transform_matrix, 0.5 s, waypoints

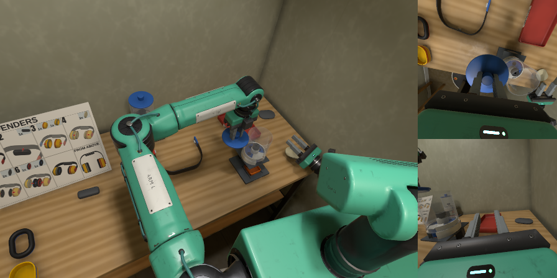R 570 -334 142, 88 44 18, 45 -89 0, 33. L 558 -42 266, 0 0 -100, 24 -97 0, 24. Base. Camera 10 311 995, 58 -26 -77, -29 -95 10
right matrix: -0.160 0.452 0.878 0.570 -0.080 -0.892 0.445 -0.334 0.984 0.001 0.179 0.142; gripper: 0.033
left matrix: 0.970 0.245 -0.003 0.558 0.245 -0.970 0.004 -0.042 -0.002 -0.004 -1.000 0.266; gripper: 0.024
base: 0.000 0.000 0.000

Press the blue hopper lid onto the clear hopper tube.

right matrix: -0.160 0.453 0.877 0.570 -0.079 -0.892 0.446 -0.334 0.984 0.003 0.179 0.142
left matrix: 0.980 0.197 0.003 0.565 0.197 -0.980 0.003 -0.149 0.004 -0.002 -1.000 0.263; gripper: 0.000
